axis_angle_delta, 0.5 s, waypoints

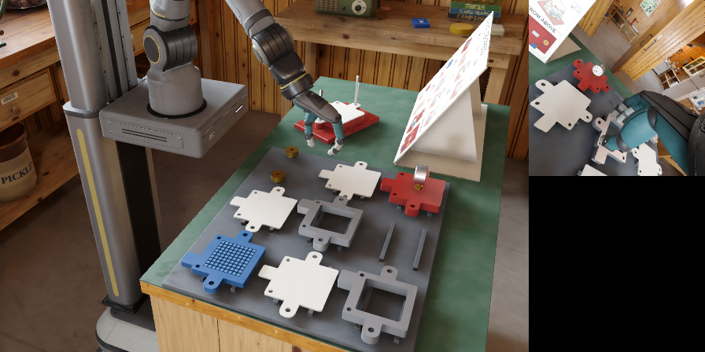R 483 -150 139, 0 0 -100, 99 -15 0, 34, tips 13 16 105, 18 63 106, 4 63 106. Base. Camera 720 -1025 657, -32 77 -55, 93 38 -1

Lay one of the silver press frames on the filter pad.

position: 1.2 -8.2 -7.4; rotation: 0.02 0.00 1.00 8.3; gripper: 3.4; thumb: 0.0 0.0 0.0; index: 0.0 0.0 0.0; middle: 0.0 0.0 0.0
